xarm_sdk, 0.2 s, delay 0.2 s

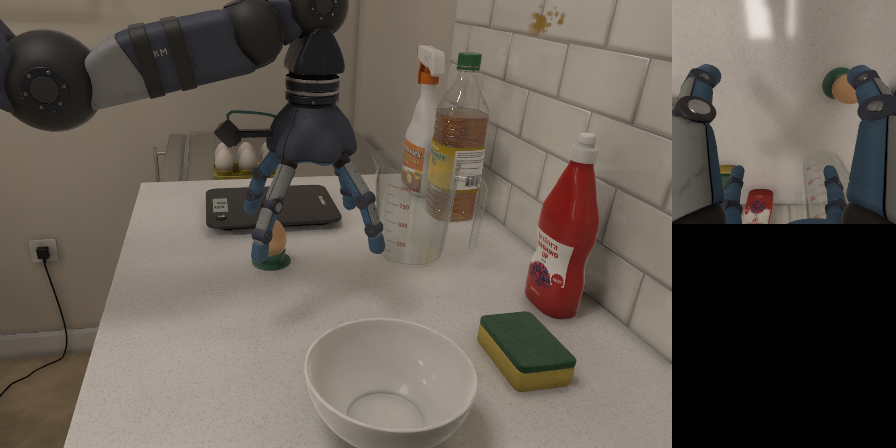R 542 64 1008, 0 0 -100, 71 71 0, 150, tips 0 -93 143, 93 0 142, 0 93 143, -92 0 143. Base. Camera 435 -534 1281, 21 89 -41, 98 -21 4
arm.set_servo_cartesian([542.2, 63.8, 1008.4, 179.9, 0.0, 135.0])
arm.set_gripper_position(850)
arm.move_thumb(0.0, -93.2, 142.8)
arm.move_index(92.7, 0.4, 142.5)
arm.move_middle(-0.3, 92.7, 142.9)
arm.move_ring(-92.5, 0.1, 142.7)
base.move(0.0, 0.0, 0.0)

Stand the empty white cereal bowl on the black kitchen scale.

arm.set_servo_cartesian([542.3, 64.3, 1008.4, 179.9, 0.0, 135.0])
arm.move_thumb(0.0, -93.1, 142.9)
arm.move_index(92.6, 0.5, 143.0)
arm.move_middle(0.2, 93.5, 142.4)
arm.move_ring(-92.6, 0.2, 142.7)
base.move(0.8, -98.1, 0.0)
